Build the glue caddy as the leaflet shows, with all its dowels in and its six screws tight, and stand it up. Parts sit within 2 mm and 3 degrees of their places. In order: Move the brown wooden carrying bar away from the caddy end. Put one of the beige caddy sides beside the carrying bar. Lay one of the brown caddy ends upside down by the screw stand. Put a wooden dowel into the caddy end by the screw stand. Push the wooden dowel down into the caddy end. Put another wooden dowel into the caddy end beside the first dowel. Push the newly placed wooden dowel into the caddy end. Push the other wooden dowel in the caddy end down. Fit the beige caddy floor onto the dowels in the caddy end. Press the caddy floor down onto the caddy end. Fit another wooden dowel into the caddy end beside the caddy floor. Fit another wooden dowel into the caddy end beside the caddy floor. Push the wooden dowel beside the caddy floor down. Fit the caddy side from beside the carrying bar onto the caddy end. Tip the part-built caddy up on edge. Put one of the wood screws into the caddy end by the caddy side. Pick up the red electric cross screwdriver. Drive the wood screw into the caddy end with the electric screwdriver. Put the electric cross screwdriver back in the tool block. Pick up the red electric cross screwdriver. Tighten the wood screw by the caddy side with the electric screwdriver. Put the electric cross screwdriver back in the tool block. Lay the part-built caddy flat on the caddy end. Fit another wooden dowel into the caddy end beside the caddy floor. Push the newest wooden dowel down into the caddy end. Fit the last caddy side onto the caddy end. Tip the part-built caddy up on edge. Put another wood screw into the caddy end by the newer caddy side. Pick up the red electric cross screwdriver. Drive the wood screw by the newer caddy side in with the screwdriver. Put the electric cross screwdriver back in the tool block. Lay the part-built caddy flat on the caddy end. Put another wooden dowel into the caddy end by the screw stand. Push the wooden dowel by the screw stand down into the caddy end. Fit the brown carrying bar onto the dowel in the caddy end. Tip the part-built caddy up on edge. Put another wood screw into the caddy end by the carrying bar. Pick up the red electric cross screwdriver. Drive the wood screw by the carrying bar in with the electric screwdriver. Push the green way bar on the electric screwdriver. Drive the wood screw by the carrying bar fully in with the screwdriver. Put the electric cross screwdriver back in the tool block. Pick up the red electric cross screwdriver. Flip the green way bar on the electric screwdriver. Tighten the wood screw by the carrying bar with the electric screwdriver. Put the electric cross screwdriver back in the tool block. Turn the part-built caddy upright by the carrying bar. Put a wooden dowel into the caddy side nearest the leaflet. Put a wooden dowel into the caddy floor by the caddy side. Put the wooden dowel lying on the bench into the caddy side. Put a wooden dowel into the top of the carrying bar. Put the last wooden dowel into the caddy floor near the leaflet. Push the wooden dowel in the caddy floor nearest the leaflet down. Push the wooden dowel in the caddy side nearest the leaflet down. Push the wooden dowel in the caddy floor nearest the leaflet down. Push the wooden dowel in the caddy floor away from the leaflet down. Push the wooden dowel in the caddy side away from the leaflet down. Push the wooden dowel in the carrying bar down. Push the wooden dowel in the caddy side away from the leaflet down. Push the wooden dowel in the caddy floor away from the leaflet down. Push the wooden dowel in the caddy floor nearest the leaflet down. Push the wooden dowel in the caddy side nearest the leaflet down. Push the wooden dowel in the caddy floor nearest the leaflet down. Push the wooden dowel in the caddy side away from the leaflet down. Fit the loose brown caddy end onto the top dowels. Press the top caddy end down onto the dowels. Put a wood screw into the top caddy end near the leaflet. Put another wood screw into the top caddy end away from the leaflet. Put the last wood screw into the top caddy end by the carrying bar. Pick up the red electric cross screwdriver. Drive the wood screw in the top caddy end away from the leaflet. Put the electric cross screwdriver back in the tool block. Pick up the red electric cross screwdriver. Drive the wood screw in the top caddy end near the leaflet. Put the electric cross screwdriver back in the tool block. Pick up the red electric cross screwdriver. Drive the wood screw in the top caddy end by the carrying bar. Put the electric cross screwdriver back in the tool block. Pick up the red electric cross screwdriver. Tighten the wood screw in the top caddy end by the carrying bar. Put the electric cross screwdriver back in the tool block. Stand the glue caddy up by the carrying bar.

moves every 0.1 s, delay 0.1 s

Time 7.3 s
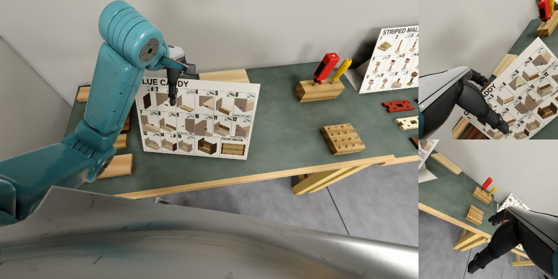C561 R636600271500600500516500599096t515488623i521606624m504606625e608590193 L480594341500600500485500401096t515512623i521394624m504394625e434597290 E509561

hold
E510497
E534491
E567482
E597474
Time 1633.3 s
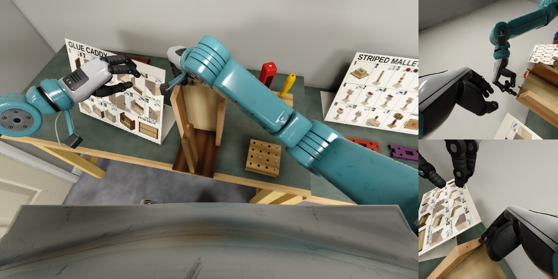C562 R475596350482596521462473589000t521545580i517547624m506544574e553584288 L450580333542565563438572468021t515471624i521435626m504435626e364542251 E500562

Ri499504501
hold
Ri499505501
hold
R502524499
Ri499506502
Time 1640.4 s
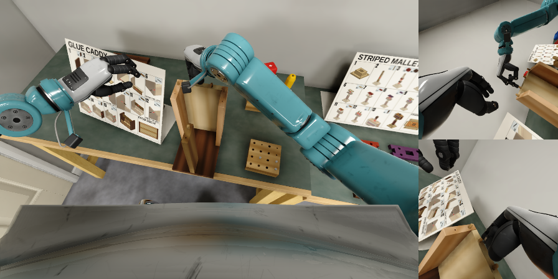C562 R486596350483597520462475589000t521545580i517551625m506544574e562586287 L450580333542565563438572467021t515471624i521435626m504435626e364542250 E500562

R500496500i500499500
R500489499i500497499
R501489499i500496499
R502493500i501496499
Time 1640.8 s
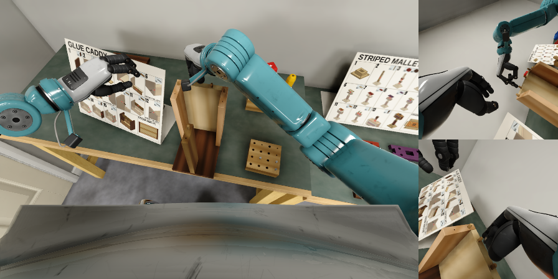C562 R487594350484597519462476589000t521545580i517550625m506544574e561584287 L450579333542565563438572467021t515471624i521435626m504435626e364541250 E500562

R504496499i500498499
R510497497
R514498495i500499500
R515500495i500499500
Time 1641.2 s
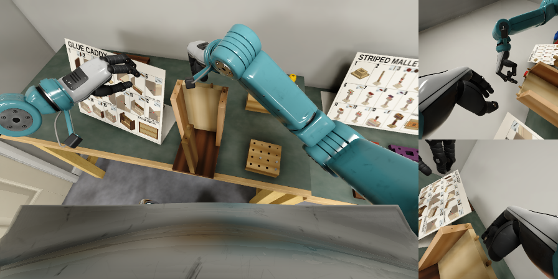C562 R490592349484597519462476589000t521545580i517548624m506544574e565585287 L450580333542565563438572467021t515471624i521435626m504435626e364541250 E500562

R515502495
R516502495i500499500
R517500495
R518500495
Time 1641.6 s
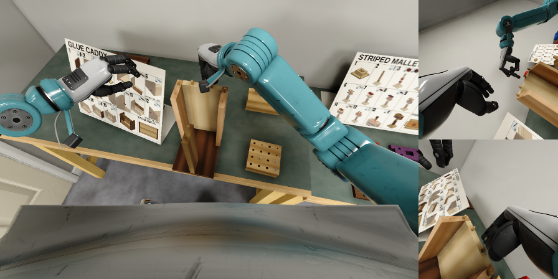C562 R496593347484597519462476589000t521545580i517547624m506544574e569586285 L450580333542565563438572467021t515471624i521435626m504435626e364541250 E500562

R517501495i500501500
R516501495
R515500495
R515500494
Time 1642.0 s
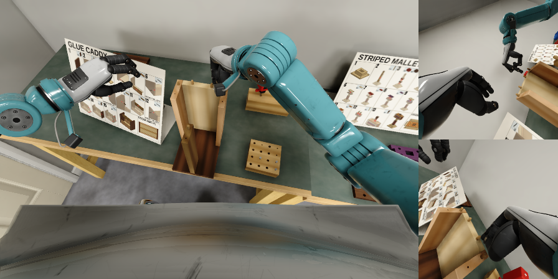C562 R504593344484597519462476589000t521544580i518546624m506544574e575587282 L450580333542565563438572467021t515471624i521435626m504435626e364541250 E500562

R514500495
R512500496
R509501496
R506503498
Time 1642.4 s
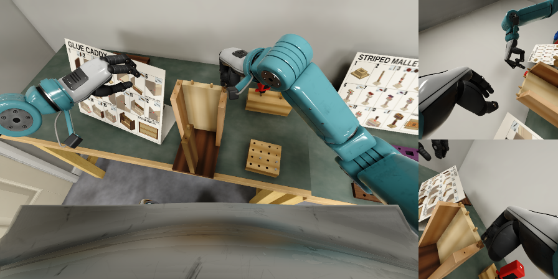C562 R509593342484597519462476589000t521544580i518546624m506544574e580587280 L450580333542565563438572467021t515471624i521435626m504435626e364541250 E500562

R503503500
hold
hold
hold
R501502500
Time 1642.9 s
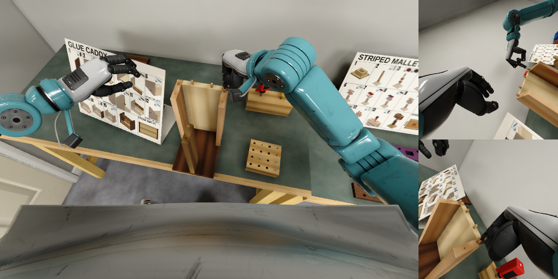C562 R510593342484597519462477589000t521544580i518546624m506544574e582588278 L450580333542565563438571467021t515471624i521435626m504435626e364541250 E500562

R502503500
R501504501
R500505501
R500505501
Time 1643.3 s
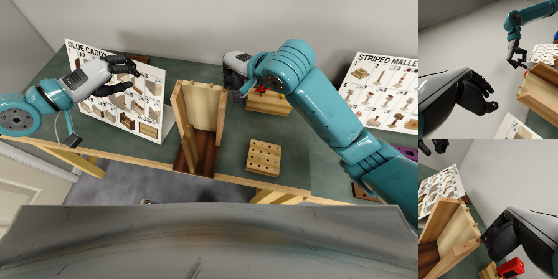C562 R511595342484597519462477589000t521544580i518546624m506544574e583588278 L450580333542565563438571467021t515471624i521435626m504435626e364541250 E500562

R501505500
hold
hold
hold
R500507500i499503501e503500499
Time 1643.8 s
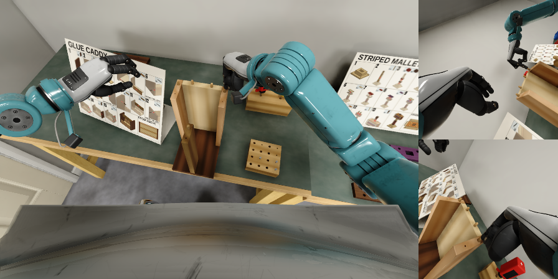C562 R511595343484597519462476589000t521544580i518545624m506544574e583588277 L450580333542565563438572467021t515471624i521435626m504435626e364542250 E500562

R500511500
R500514501
R499517500i499504501
R496514499i499503501
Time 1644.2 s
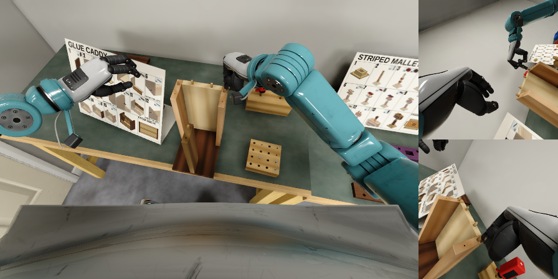C562 R512597343485597520462476589000t521544580i517547624m506544574e584588277 L450580333542565563438571467021t515471624i521435626m504435626e364542250 E500562

R496510497i499504501
R497511497
hold
Ri499504501
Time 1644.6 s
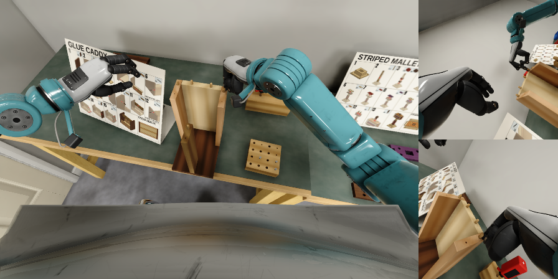C562 R511598343484597520462475589000t521544580i517548624m506544574e584589276 L450579333542565563438571467021t515471624i521435626m504435626e364541250 E500562

hold
hold
R497512497
R497513496i499505501
hold
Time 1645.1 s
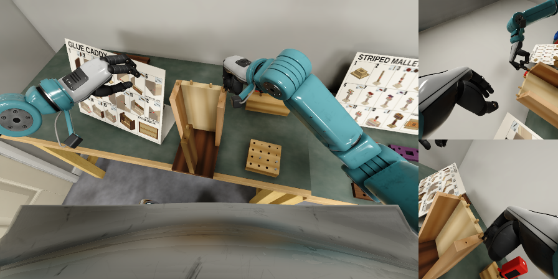C562 R511598343483596521462474589000t521544580i517548625m506544574e584589276 L450580333542565563438571467021t515471624i521435626m504435626e364541250 E500562

hold
hold
R496514496
R496514495
hold
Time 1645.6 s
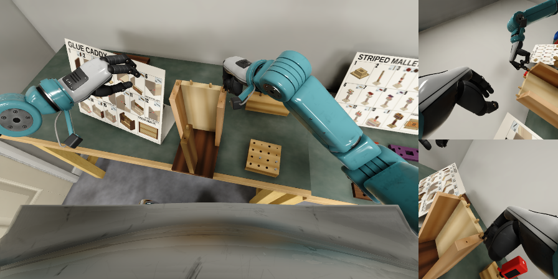C562 R511598343483596521463474589000t521544580i517550625m506544574e584589276 L450580333542565563438571467021t515471624i521435626m504435626e364541250 E500562

hold
Ri500502500
hold
R496515496
R496515495i500501500
R496516494
hold
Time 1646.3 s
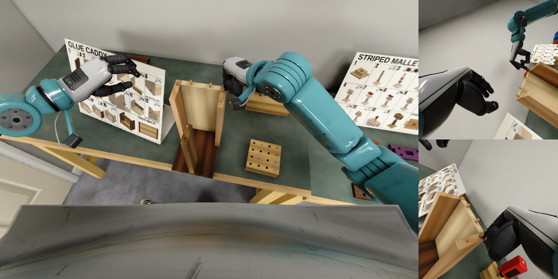C562 R511598342483596522463474589000t521545580i517551625m506544574e584589275 L450580333542565563438571467021t515471624i521435626m504435626e364541250 E500562

Ri500499499
Ri500499499
hold
R496515495
R496512495
R497509496
R497504498
